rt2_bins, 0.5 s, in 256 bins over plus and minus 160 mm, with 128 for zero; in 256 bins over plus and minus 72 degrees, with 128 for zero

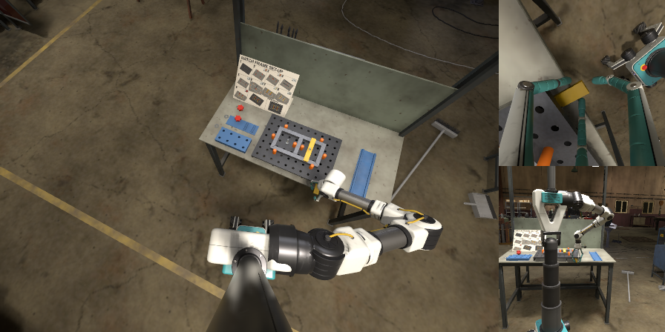R 360 -383 828, 1 0 -100, -26 97 0, 48, tips 0 -31 200, 26 15 199, -27 16 200. Base. Camera 28 -6 2041, 36 4 -93, 11 -99 -1

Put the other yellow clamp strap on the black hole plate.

0 128 128 128 128 128 128 198 128 132 128 125 126 128 131 126 128 128 128 128
